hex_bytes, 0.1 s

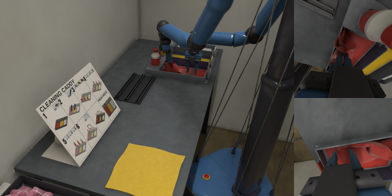R 280 826 1533, 0 100 0, -95 0 32, 39. L 144 782 1585, 22 98 -2, 12 -1 99, 8. Base. Camera 1708, 0 56 83, 100 0 0

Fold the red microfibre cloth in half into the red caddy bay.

80880A82C80080080095C800800800800800800E9E800800800
